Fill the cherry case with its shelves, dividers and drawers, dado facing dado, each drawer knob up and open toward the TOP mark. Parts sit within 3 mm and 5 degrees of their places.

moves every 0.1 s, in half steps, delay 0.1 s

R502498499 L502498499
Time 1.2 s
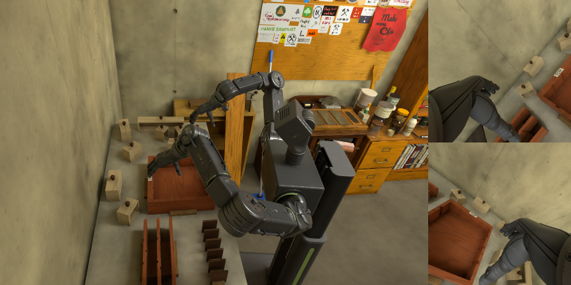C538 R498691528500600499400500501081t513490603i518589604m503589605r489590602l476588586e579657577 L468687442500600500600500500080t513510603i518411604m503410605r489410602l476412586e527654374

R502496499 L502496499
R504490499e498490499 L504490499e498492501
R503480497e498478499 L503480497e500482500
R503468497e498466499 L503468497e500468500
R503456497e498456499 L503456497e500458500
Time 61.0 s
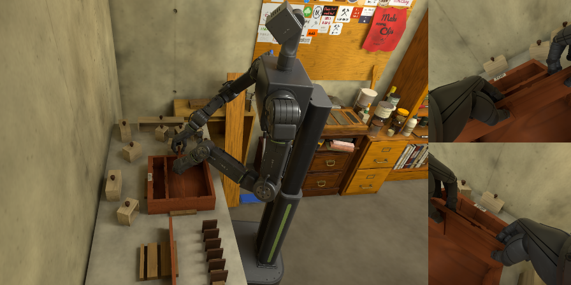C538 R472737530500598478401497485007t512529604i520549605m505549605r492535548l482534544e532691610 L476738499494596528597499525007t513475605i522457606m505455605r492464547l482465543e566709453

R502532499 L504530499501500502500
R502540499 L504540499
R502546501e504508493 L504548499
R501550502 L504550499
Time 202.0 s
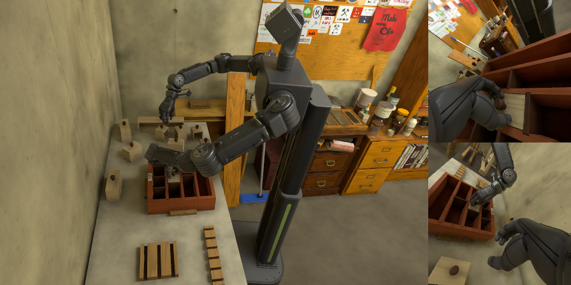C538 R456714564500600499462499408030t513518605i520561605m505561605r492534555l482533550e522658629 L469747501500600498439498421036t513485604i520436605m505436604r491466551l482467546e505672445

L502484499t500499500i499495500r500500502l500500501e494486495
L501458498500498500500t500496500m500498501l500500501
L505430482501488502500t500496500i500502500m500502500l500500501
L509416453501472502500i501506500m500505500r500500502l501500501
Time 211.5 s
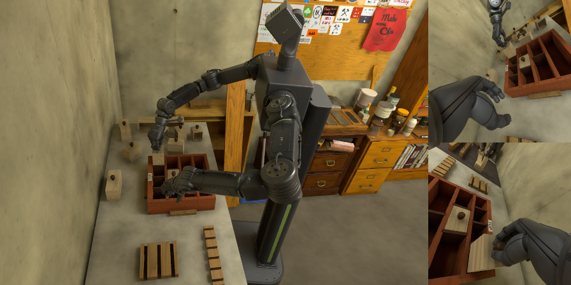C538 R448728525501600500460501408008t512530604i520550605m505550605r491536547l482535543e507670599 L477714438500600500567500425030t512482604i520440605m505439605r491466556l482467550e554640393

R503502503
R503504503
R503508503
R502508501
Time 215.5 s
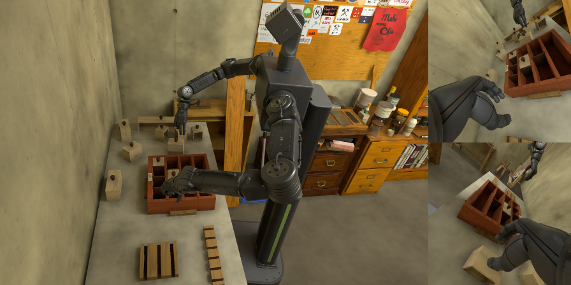C538 R477733577499600500496500400035t512516605i520563605m505563605r492534555l482533550e536664635 L477714438500600500567500425030t512482604i520440605m505439605r491466556l482467550e554640393

R579500643499470498500
R574500634499472498500
R560506609499476498500
R541518575499484498500
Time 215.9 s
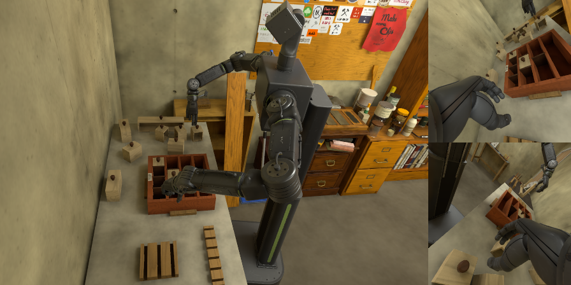C538 R488733597500600500511500401035t512516605i520563605m505563605r492534555l482533550e545659642 L477714438500600500567500425030t512482604i520440605m505439605r491466556l482467550e554640393

R525522542499490498500
hold
hold
hold
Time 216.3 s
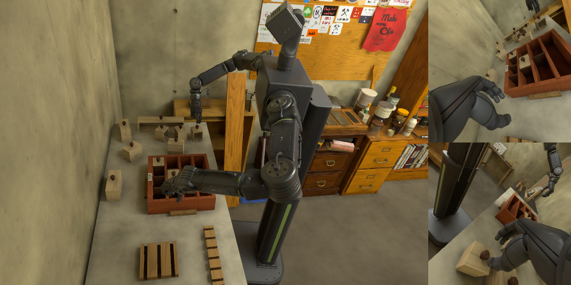C538 R492736604500600499517499401035t512516605i520563605m505563605r492534555l482533550e548658643 L477714438500600500567500425030t512482604i520440605m505439605r491466556l482467550e553640393

hold
R502520499502500499500
R502540499
R502552499
R502552499t500504499i500497500m500497500
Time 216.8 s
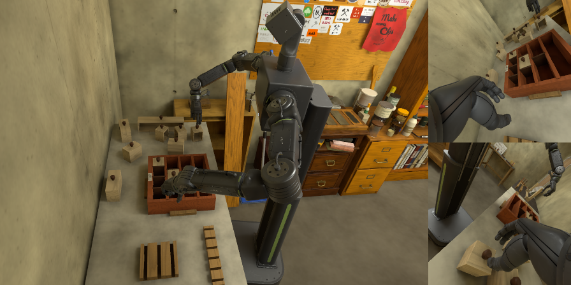C538 R492739604501600500517500401035t512516605i520563605m505563605r492534555l482533550e547659642 L477714438500600500567500425030t512482604i520440605m505439605r491466556l482467550e554640393

R502546499t500509499i500492500m500492500
R502538499t500513500i500488500m500488500
R502524499t500507500i500493500m500494500
Rt501505499i499497499m500498499r500500499l500500499
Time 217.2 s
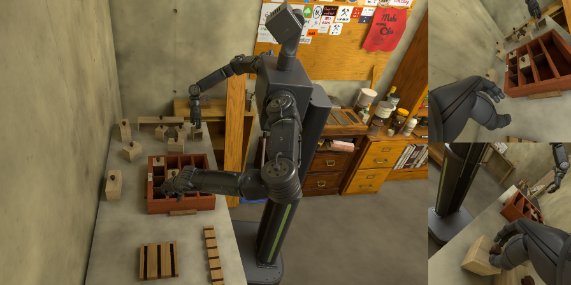C538 R492748604501600500517500401016t512525605i520554606m505554605r492534555l482533550e545665640 L477714438500600500567500425030t512482604i520440605m505439605r491466556l482467550e554640393

Rt501509497i499497499m500496498r500500497l500500498
Rt501514495i499494498m500494497
Rt500507498i500496499m500496499l501500498
Rt500506498i499494498m500495498r500500498l501500498
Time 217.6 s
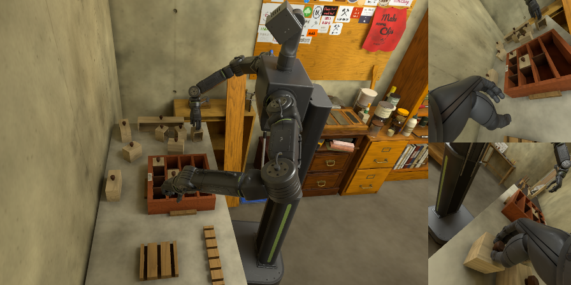C538 R492749604501600500517500401010t513530603i520552605m505552604r492534553l482533548e545665639 L477714438500600500567500425030t512482604i520440605m505439605r491466556l482467550e554640393

Rr500500498
Rt500507498r500500498l500500498
Ri500496499m500496499r500500498l500500498
hold
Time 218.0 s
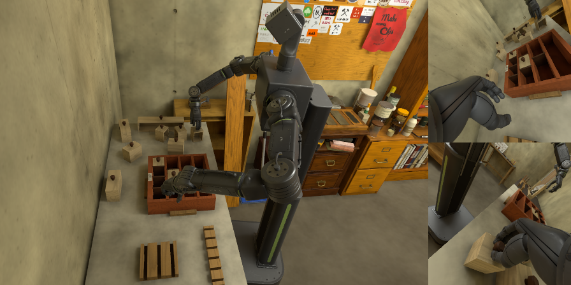C538 R492749604501600500517500401010t513529603i519551604m505551604r492534551l483533546e545665639 L477714438500600500567500425030t512482604i520440605m505439605r491466556l482467550e554640393

Rr500500498l500500498
R502496499
R502484499
R502468499t501508498i499496499r500501499l500501499
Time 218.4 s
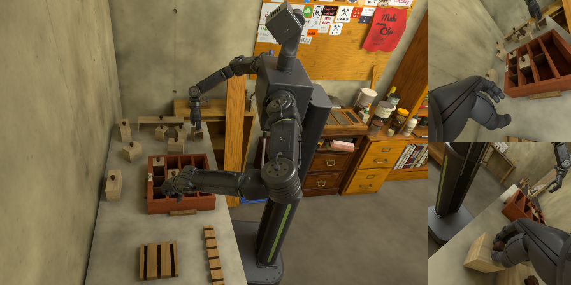C538 R492749604501600500517500401010t512529603i520551605m506551605r492534549l482533544e545665639 L477714438500600500567500425030t512482604i520440605m505439605r491466556l482467550e554640393

R502444499
R502424499e508456520
R502408501
R502402501t501510497i499494498m499495498r500501499l500501499
